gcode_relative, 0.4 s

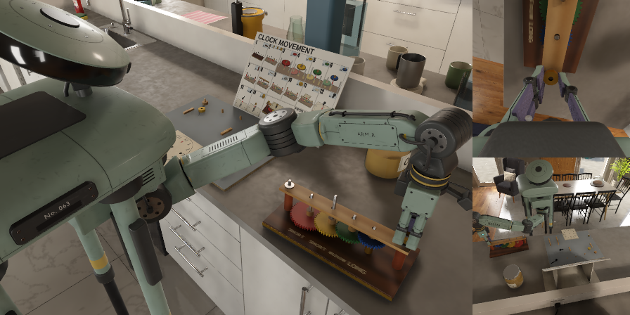R 479 -537 130, 0 0 -100, 99 13 0, 25. Base. Camera -116 -616 719, 59 54 -60, 65 -76 -5

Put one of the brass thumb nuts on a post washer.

G91 G1 X-0.1 Y-0.1 Z0.0 A0.0 B0.0 C0.0 S37.2
